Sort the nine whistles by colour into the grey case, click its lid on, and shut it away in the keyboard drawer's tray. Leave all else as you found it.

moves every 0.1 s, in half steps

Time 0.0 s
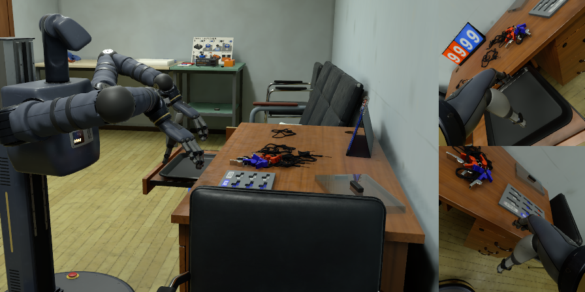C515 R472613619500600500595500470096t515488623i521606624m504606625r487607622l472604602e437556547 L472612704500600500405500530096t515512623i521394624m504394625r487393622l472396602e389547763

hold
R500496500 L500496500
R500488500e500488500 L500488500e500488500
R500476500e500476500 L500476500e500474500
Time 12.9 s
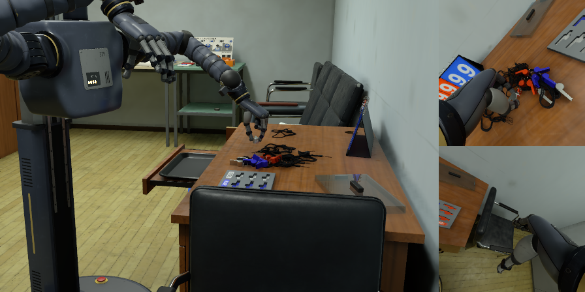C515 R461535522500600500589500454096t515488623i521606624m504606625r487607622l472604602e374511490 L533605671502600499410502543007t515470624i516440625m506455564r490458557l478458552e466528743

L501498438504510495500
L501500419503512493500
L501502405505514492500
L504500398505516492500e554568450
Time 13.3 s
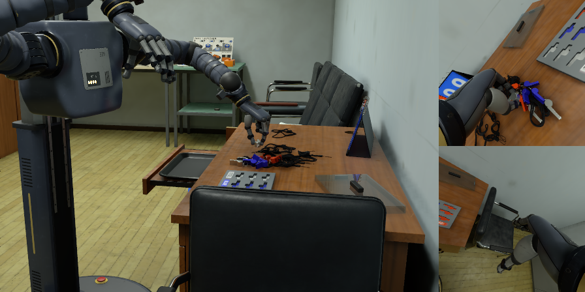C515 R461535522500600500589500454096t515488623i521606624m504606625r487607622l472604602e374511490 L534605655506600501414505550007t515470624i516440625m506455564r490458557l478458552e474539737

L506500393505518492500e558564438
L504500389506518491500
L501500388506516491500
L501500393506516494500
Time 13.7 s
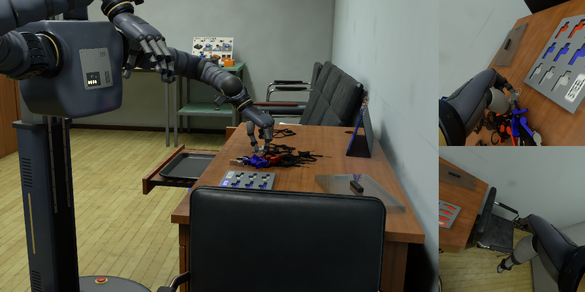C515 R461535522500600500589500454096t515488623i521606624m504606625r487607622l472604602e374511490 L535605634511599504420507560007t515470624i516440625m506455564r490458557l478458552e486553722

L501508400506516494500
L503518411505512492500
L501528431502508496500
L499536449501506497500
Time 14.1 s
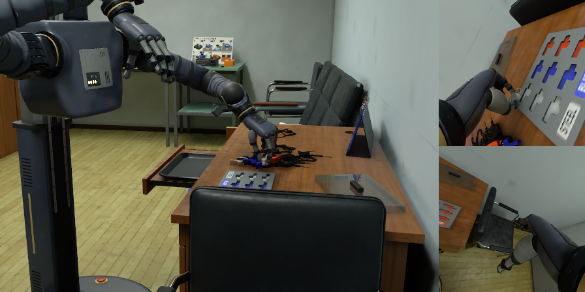C515 R461535522500600500589500454096t515488623i521606624m504606625r487607622l472604602e374511490 L535608613516598507427507568007t515470624i516440625m506455564r490458557l478458552e493562705

L499536468
L501530483
L500518493
L499506498
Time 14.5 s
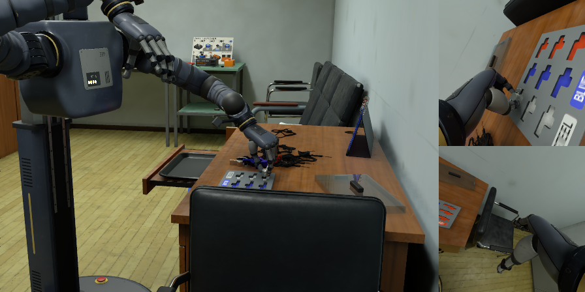C515 R461535522500600500589500454096t515488623i521606624m504606625r487607622l472604602e374511490 L535614608517598506428508569007t515470624i516440625m506455564r490458557l478458552e493566701

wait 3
L500500500
hold
hold
L500504500503500501500
L500508500504500500500
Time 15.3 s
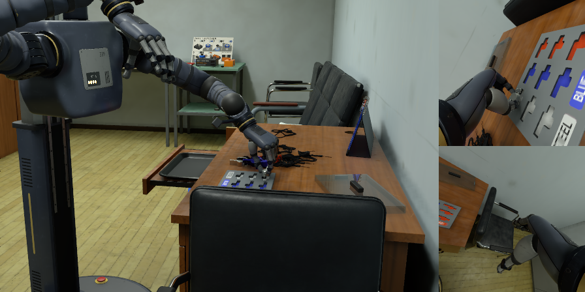C515 R461535522500600500589500454096t515488623i521606624m504606625r487607622l472604602e374511490 L535615608517598507428507569007t515470624i516440625m506455564r490458557l478458552e493566701

L499508498
L499506498
L498504501
L497502502
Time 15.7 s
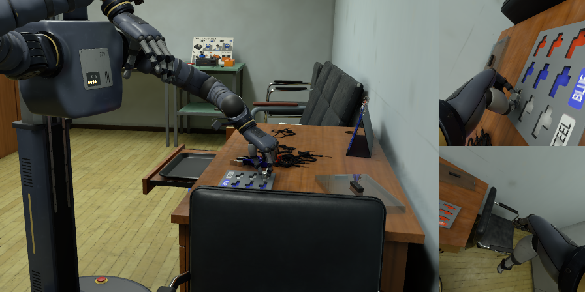C515 R461535522500600500589500454096t515488623i521606624m504606625r487607622l472604602e374511490 L535616608517598508428507569007t515470624i516440625m506455564r490458557l478458552e493567700

L498502501499500503500
L503502501495500508500
L506502501492498514500e503488505
L508504505491498520500
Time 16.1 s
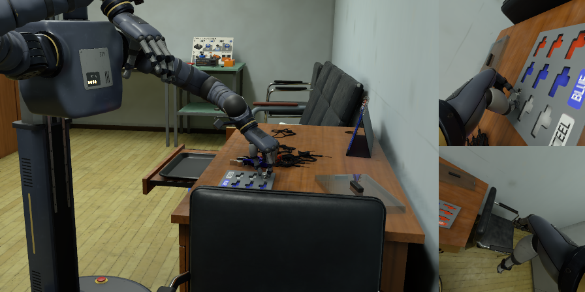C515 R461535522500600500589500454096t515488623i521606624m504606625r487607622l472604602e374511490 L535617608511599506428504569007t515470624i516440625m506455564r490458557l478458552e493566701

L507506503493500519500
L504506502493500516500
L503504501
R500500500
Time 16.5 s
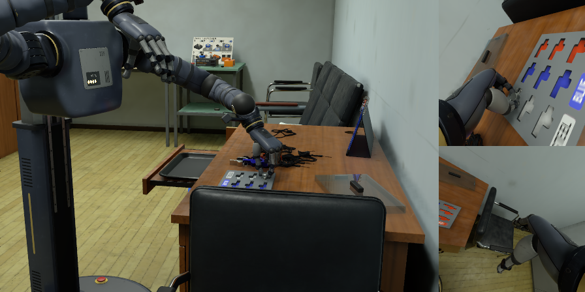C515 R461535522500600500589500454096t515488623i521606624m504606625r487607622l472604602e374511490 L536617608501600501427500569007t515470624i516440625m506455564r490458557l478458552e494565701

hold
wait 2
Lt500496499i500503499
Lt500501500i500501500
Lt500501500i500498500
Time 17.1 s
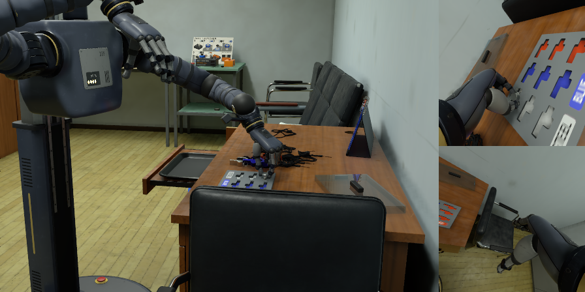C515 R461535522500600500589500454096t515488623i521606624m504606625r487607622l472604602e374511490 L536617608501600501427500569008t515471624i516440625m506455564r490458557l478458552e494565701

Lt500502500i499497500
Lt500503500i499495500
Lt500505500i499493500m500500502r500500502l500500502
Lt500505500i499492500m500501505l501502503
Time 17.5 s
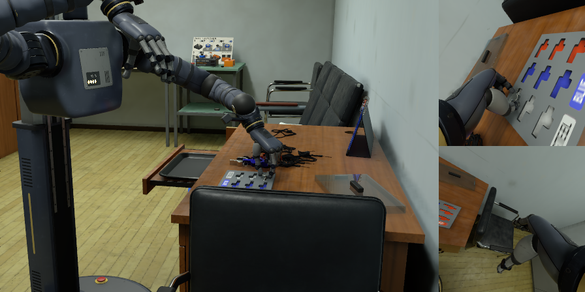C515 R461535522500600500589500454096t515488623i521606624m504606625r487607622l472604602e374511490 L536618608500600501427500569013t515474624i515437625m506455565r490458558l478458552e494565701

Lt501505500i500492500m500500504r501503504l500501502
L498492501t500503500i500494501m500501506r500503504l501502503
L498474501t500501500m500501506r500501506l501501505
L499454503500496500500t500494500i500504500m500501504r500499504
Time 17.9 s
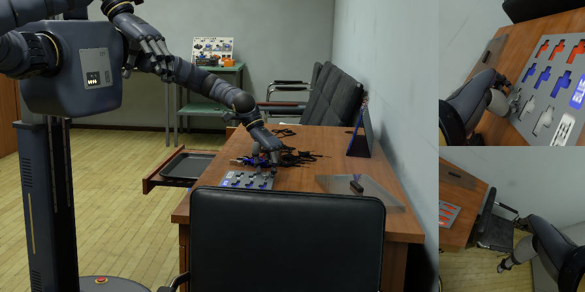C515 R461535522500600500589500454096t515488623i521606624m504606625r487607622l472604602e374511490 L536615608500600501427500569020t515478624i515428626m506457572r490461563l479461557e494564702

L497442507503488501500t501490499i501509499m500500498r500499499l500499500
L493450516509474499500t500499500i500503500m500499501r500500501l500500501
L492468529512456497500
L489486540515442493500m500500502
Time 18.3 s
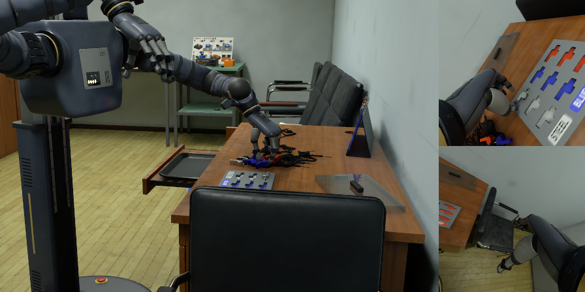C515 R461535522500600500589500454096t515488623i521606624m504606625r487607622l472604602e374511490 L535605612501600506415497553014t515473624i515433626m506456573r490460565l479461559e495561701

L488496548517432489500m500500501
L484498553520426487500e509512466
L483498556521422484500
L485498547518432484500
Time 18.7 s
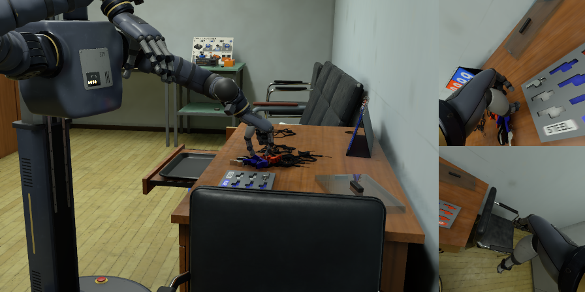C515 R461535522500600500589500454096t515488623i521606624m504606625r487607622l472604602e374511490 L532604624503598519400502503016t515475624i515432626m506456574r490460566l479461559e496564695

L489500535515450486500
L493500526511462488500e521470477
L492500521510466489500e543414478
L494498525510466489500e548384472
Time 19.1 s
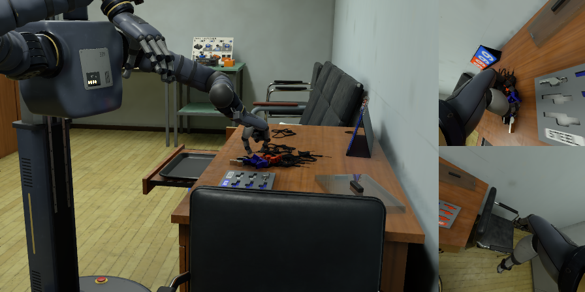C515 R461535522500600500589500454096t515488623i521606624m504606625r487607622l472604602e374511490 L530604630505596528405513472016t515475624i515432626m506456574r490460566l479461559e501558690

L491498531510460486500e541382460
L492498536511454484500e532386449
L490498537511452484500e521404440
L488498538512450481500e512424433
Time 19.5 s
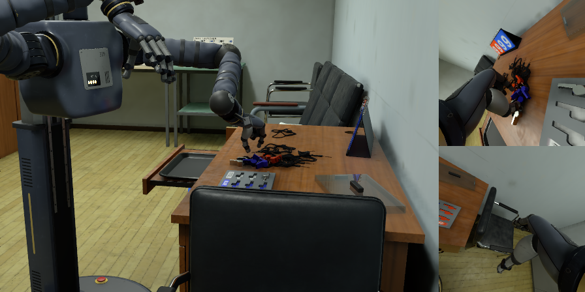C515 R461535522500600500589500454096t515488623i521606624m504606625r487607622l472604602e374511490 L528604638506593537420527446016t515475624i515432626m506456574r490460566l479461559e508535680

Re500500500 L488498538512448478500e505440433
L491498531511456479500e501460450
L492498521508470486500e499478465
L495500510505484492500e499490484
